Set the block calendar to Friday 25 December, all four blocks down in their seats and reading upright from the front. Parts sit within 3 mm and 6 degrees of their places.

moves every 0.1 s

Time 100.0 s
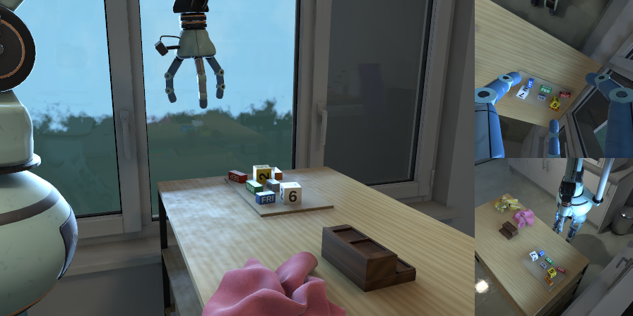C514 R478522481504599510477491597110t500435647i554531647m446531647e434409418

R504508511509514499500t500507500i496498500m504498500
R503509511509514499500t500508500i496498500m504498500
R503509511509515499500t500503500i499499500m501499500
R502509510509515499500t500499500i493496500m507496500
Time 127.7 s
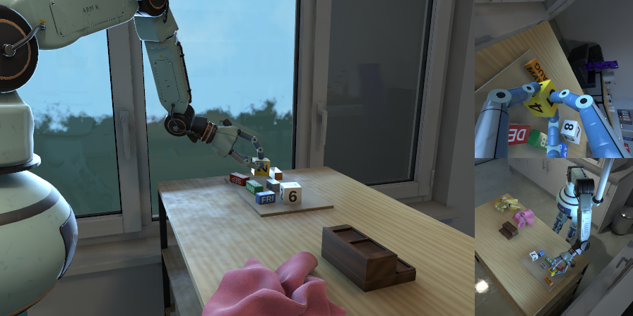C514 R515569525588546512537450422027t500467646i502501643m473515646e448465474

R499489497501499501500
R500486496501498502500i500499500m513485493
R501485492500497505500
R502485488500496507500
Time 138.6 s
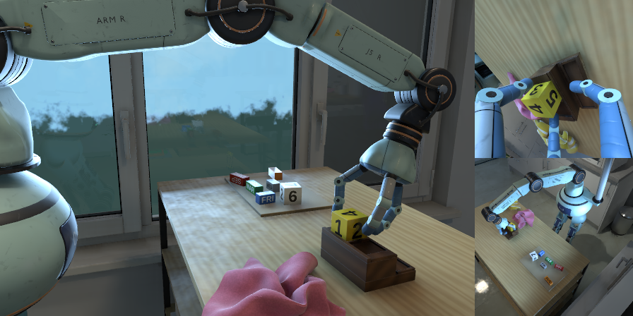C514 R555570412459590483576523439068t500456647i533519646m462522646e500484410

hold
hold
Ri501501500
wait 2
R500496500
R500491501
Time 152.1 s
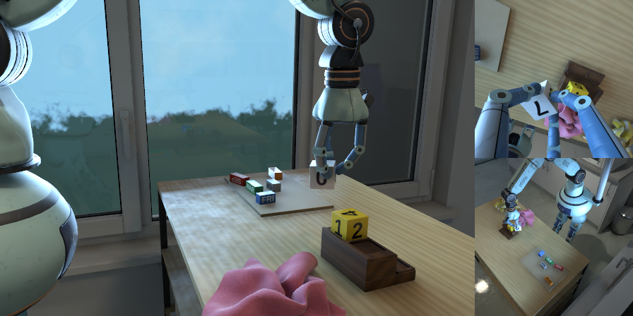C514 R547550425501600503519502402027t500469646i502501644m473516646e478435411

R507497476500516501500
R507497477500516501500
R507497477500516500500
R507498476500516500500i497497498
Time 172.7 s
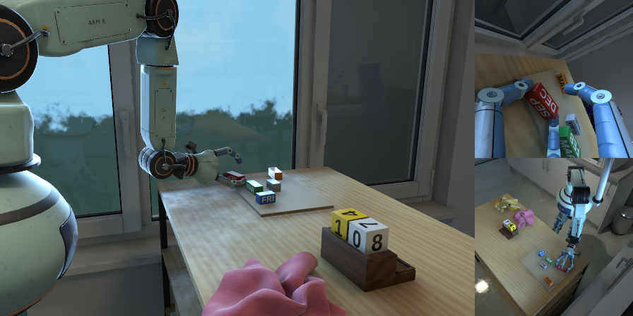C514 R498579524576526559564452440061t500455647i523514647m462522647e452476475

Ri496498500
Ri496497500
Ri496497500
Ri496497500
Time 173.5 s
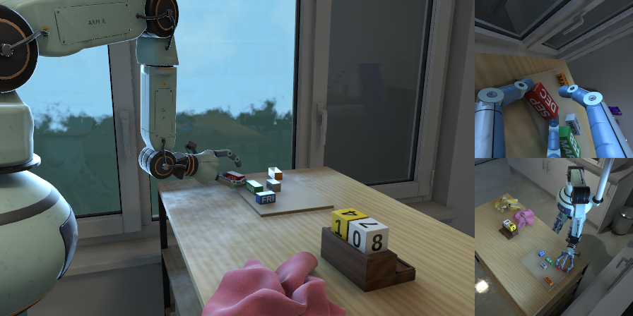C514 R498579524576526559564452440054t500455647i514508647m462522647e452476475

Ri496498500
Ri495497500
hold
Ri495497500
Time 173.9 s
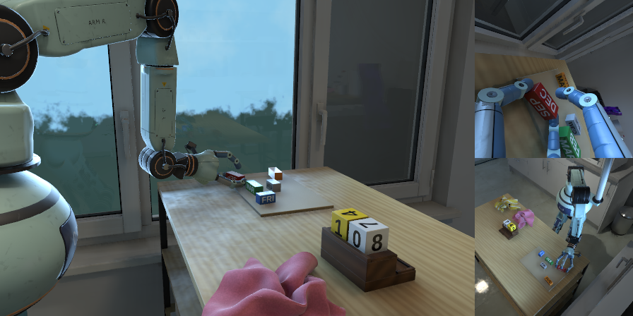C514 R498579524576526559564452440050t500455647i510506647m462522647e452476475

Ri495497500
Ri495497500
Rt500502500i497498498m503498499
Rt500508499i493496495m510494498
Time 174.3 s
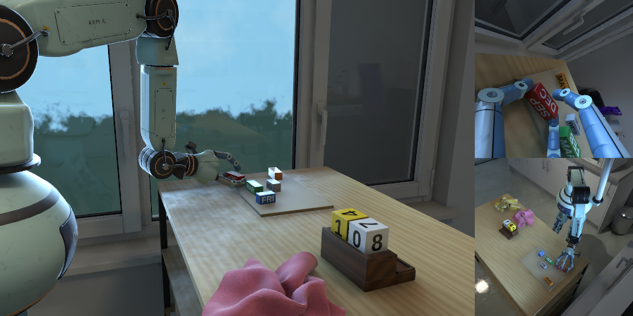C514 R498579524576526559564452440045t500455647i505503646m463522647e452476475

Rt500513498i488493491m516491496
Rt500514497i488493490m517489495
Rt500515497i490494493m516487495
Ri492496495m515486495
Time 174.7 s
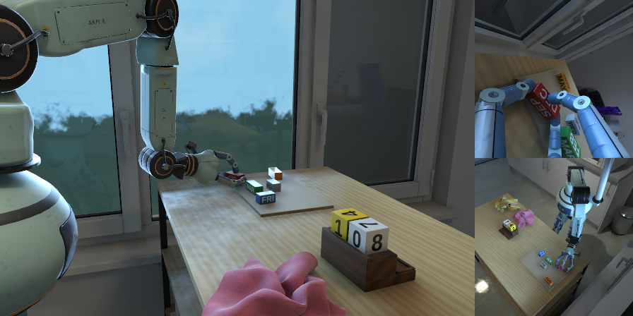C514 R498579524576526559564452440040t500458646i498499641m467522646e452476475

Ri493496496
Rm514485495
hold
R500499500
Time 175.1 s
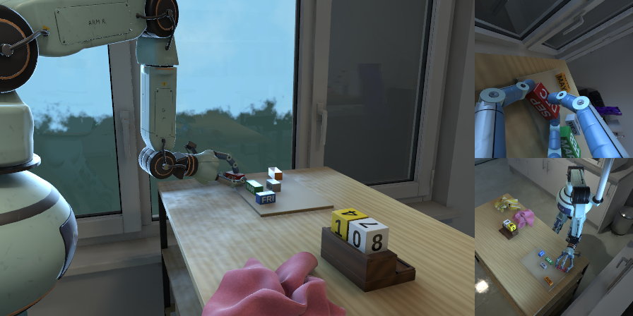C514 R498579524576526559564452440040t500458646i498499642m466522646e452476475

R499498500
R499497500i494497496m514484495
R500496500
R500495500
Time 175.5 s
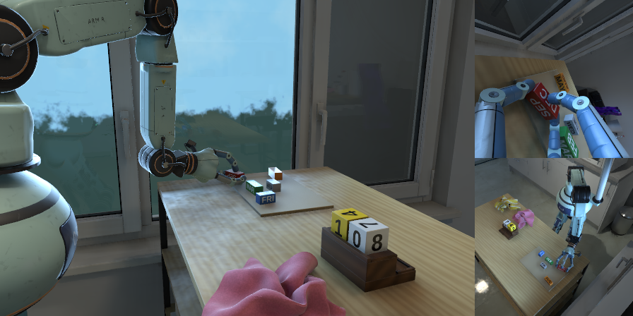C514 R498577524576526559564452440040t500458646i498499642m466521646e452475475

R500494500
R499493500
R499493500m514483495
R500493500
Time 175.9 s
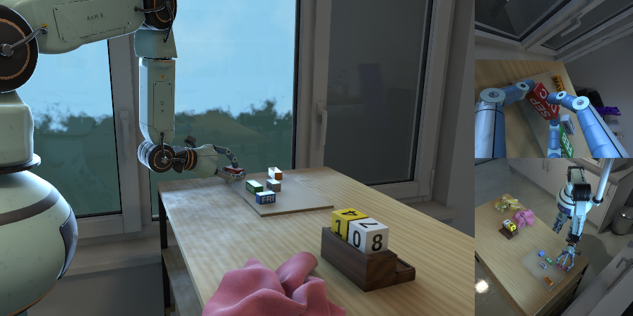C514 R498574524576526559564452440040t500458646i498499642m465521646e452472475

R500494500
R500496500
R500497500i495498497
hold
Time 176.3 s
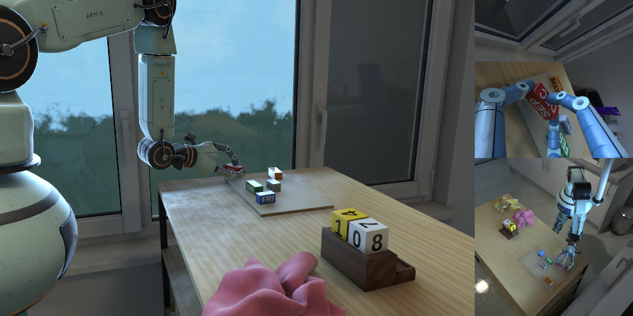C514 R498573524576526559564452440041t500458646i498499642m465521646e451470474

R500499500
hold
Ri496498498m514482495
hold
R500498499
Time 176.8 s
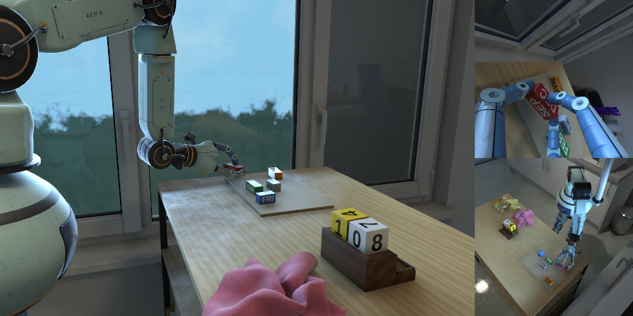C514 R498572524576526559564452440041t500458646i497499642m464520647e451470474

R500495499
R501492498
R502489496500500501500
R504485494499500503500
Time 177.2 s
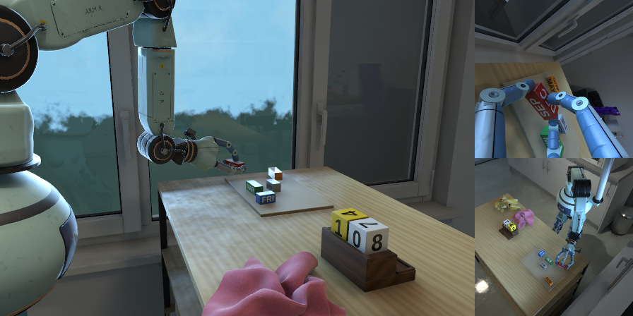C514 R498568523576527559564452440041t500458646i497499642m464520647e452467473

R507483491496501506500i498498498m515483494
R509483488495501508500
R511485485494500510500
R513488483493501511500
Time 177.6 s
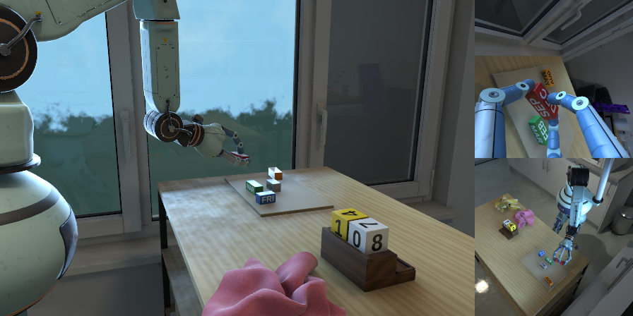C514 R502562517572541556570456443041t500458647i497499642m464520647e453453465

R515489481493501511500
R515491479494501510500i498499499
R516493478494502510500
R515495478494502509500
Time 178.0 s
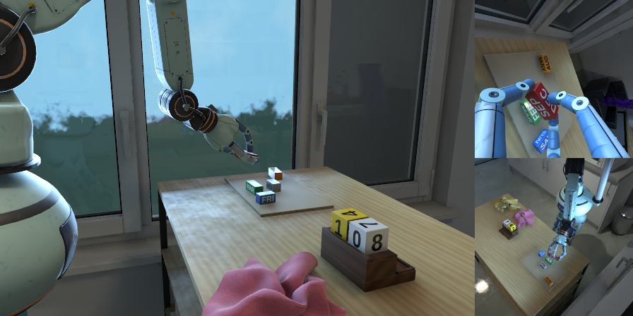C514 R509559508566556550574462445041t500458647i498499642m464520647e456442454

R515495478495502509500
R515496478495502509500
R516497478495503508500t500515496i499499499
R516499479495503508500
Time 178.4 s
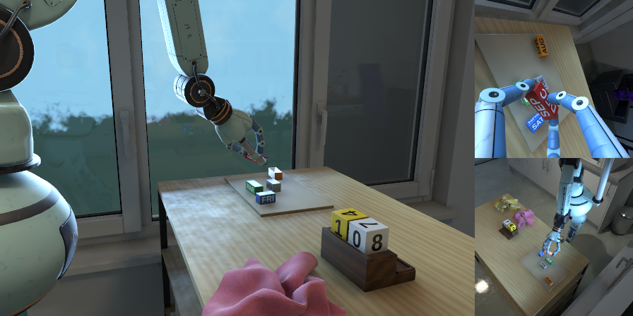C514 R515558498560567544577468445041t500458646i498499642m464520647e459435445

R516499479495502508500
R515499479495502508500
R515499478495502508500
R516500478495502508500
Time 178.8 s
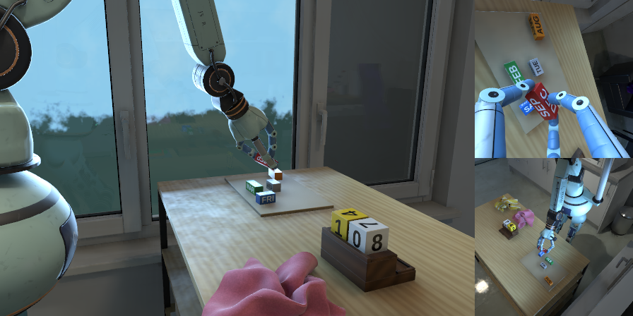C514 R521558488552577537579473445041t500458646i498499642m464520647e461432438

R517499478496503507500
R516499477496503507500i500499500
R516500478495502508500
R516500478495502508500
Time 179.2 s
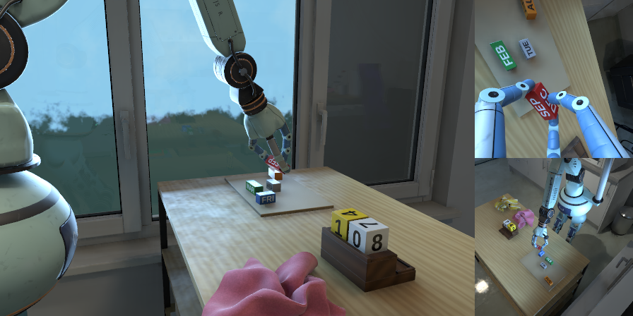C514 R528558478544585530580479444041t500458646i498499643m464520647e464431432

R516499479496502508500
R516499479496502508500
R515501478496501508500
R515502478496501508500
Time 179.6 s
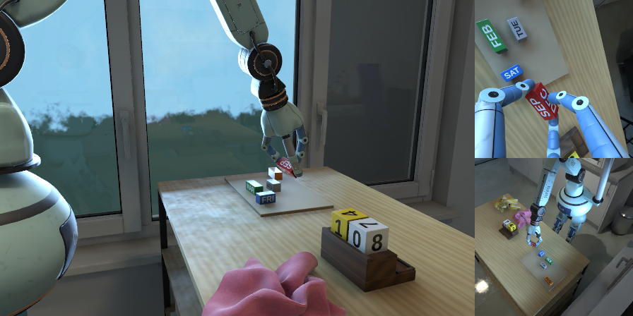C514 R534558469534591524581485443041t500458646i498499643m464520647e468431428

R516501478496502507500
R516501478495502507500
R516501479495501507500
R516501479496501507500
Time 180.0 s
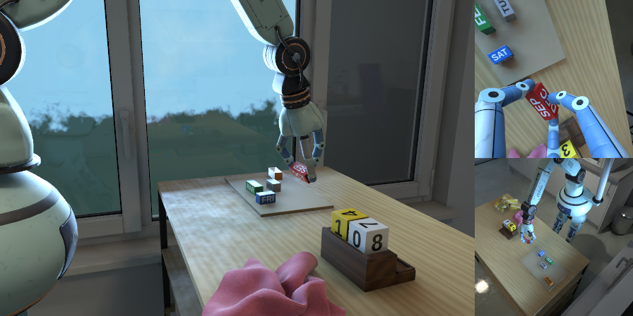C514 R541559460524595518581490442041t500458646i498499643m464520647e472434424

R516502478496501507500
R516502478496501507500
R516502478496502507500
R516502479496502507500
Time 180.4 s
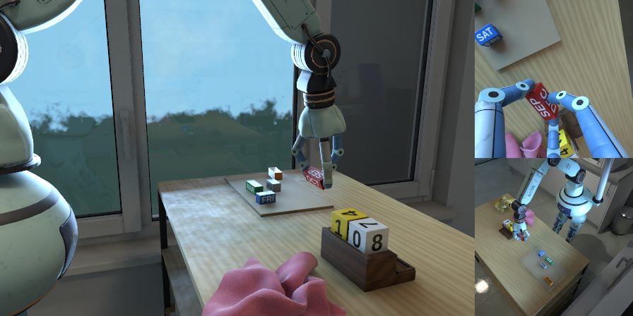C514 R547560450514598512580496441041t500458646i498499643m464520647e478438421

R516502479496501506500
R516502480497501506500
R516503480497501506500
R516504480496501506500
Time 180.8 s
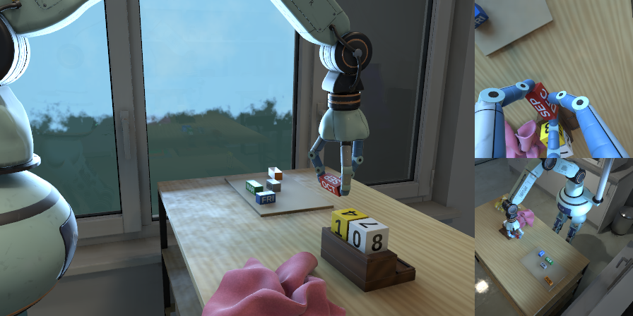C514 R554561440505600507580500440041t500458646i498499643m464520647e484445418

R516505480496501506500
R516506479496502507500
R515507479496501507500
R515509479497501506500
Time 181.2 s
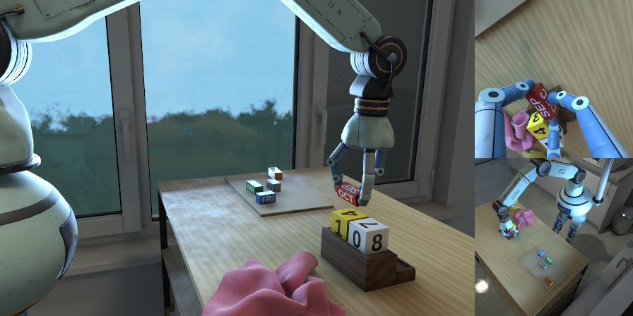C514 R560563431494600501578505438041t500458646i498499643m464520647e490455415

R514510480497501506500
R513512480496501506500
R512513481496500506500
R510515482497501505500
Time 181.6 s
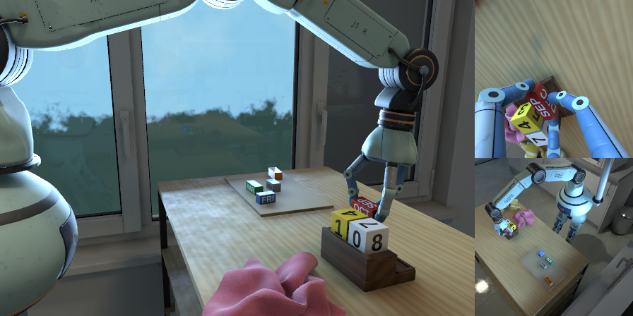C514 R566569422485599496577510437041t500458646i498499643m464520647e497468412

R508517484498502503500
R505518488
R502516491500501501500
R500513494
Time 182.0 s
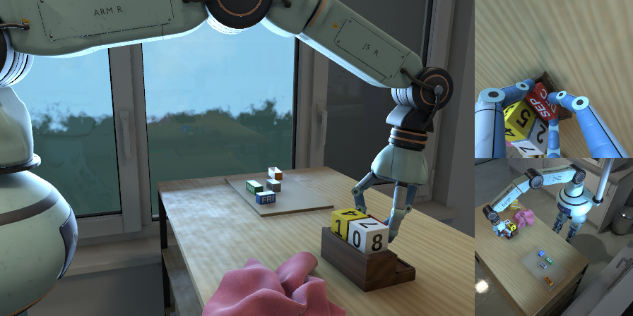C514 R567576417482598496575511435041t500458646i498499643m464520647e500478409

R500510496
R500506498
hold
hold
hold
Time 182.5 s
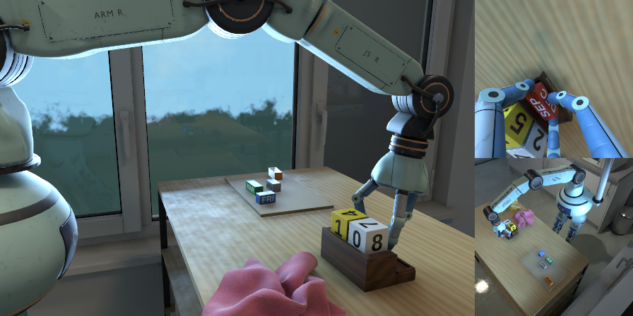C514 R567578416482598496575511435041t500458646i498499643m464520647e500480409

R499500500
hold
R499501499499500500500
R499502499
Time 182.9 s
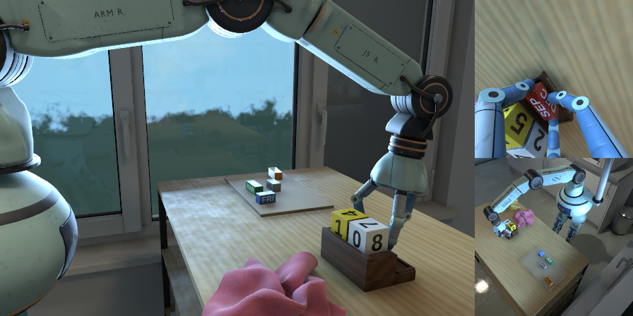C514 R567578416482598495575510435041t500458646i498499643m464520647e500480409

R498502500
R498502499500499499500t499515497i500501500m516483494
R498502499
R498503499
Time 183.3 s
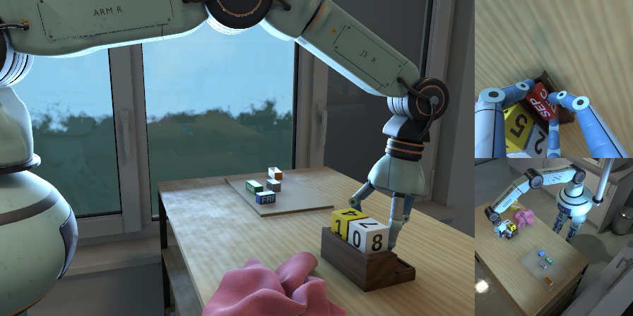C514 R566580416483598495576510436040t500458646i499500643m464521647e500478409

R499503500
R499502500
R499501500
R499501500
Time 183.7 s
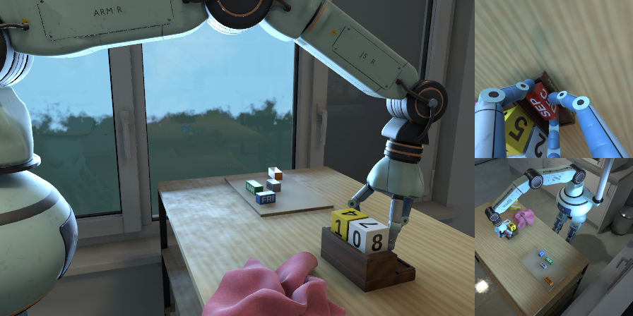C514 R565580416483598495576510436040t500458646i499500643m464521647e500478409

R500501500
hold
hold
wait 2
R500501500499499500500
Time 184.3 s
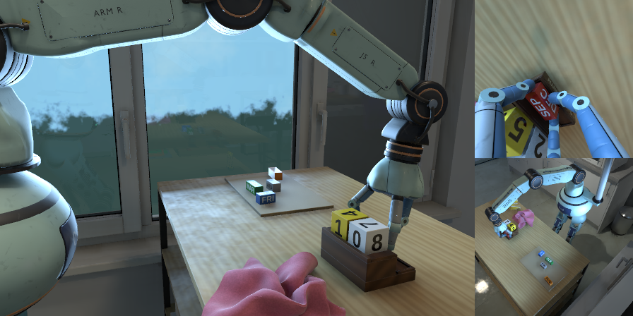C514 R566581416483598495576510436040t500458646i499500643m464521647e500479409

hold
R500502500499500501500t499515497i499499500m515483494
hold
R500502500500500502500
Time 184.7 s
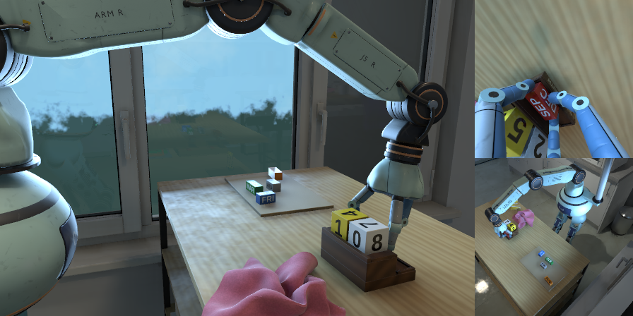C514 R565581416482598493576510436040t500458646i499500643m465521647e500480409

R500503500
R500503500499500501500
R500503500
R500503500500499501500
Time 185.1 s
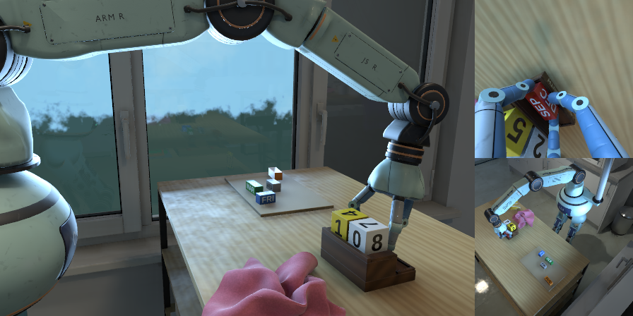C514 R566581416480598492576510436040t500458646i498499643m465520646e500482410

hold
hold
R500502500t499511498m512489497
R500501500t500504499m504496499
Rt500499500i501501500m499500500
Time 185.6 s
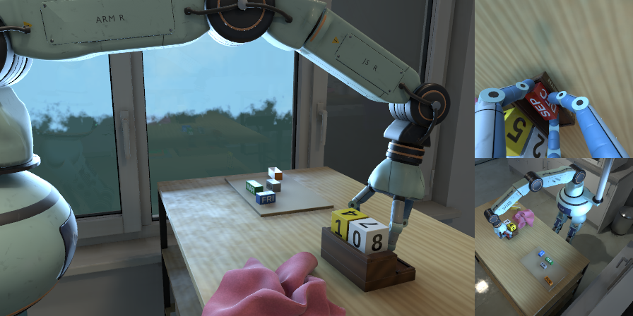C514 R566581416480598492577511436041t500457646i498499643m464521647e500483410

Rt500497500i503502500m497501500
Rt500495500i505503500m496502500
R500500499t500483500i530517503m485508500
Ri543524502
